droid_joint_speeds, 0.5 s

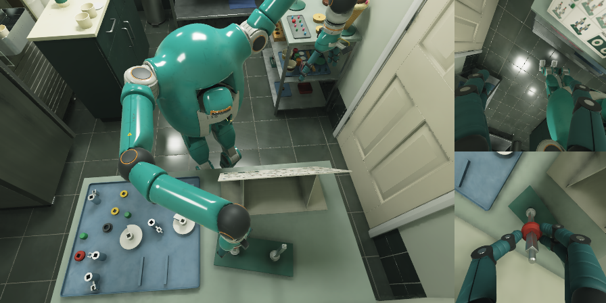R joints 93 48 -66 59 90 -97 -71, 596 -242 202, 0 0 -100, -20 98 0, 27, tips 0 -21 145, 12 23 146, -12 22 146. L joints 10 132 20 115 -44 88 -55, 300 321 360, 0 0 -100, 0 -100 0, 126, tips 0 75 145, 12 -74 147, -12 -74 147. Torso joints 482. Base. Camera 703 -310 939, -44 26 -86, 55 84 -3

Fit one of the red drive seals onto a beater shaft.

[-0.04, -0.01, 0.00, 0.01, -0.02, 0.03, 0.00, 0.90, 0.000, 0.000, 0.000, 0.000, 0.000, 0.000, 0.000, 0.000, 0.000, 0.00, 0.00, 0.00, 0.00, 0.00, 0.00, 0.00, 0.00, 0.000, 0.000, 0.000, 0.000, 0.000, 0.000, 0.000, 0.000, 0.000, 0.000, 0.000, 0.000, 0.000]
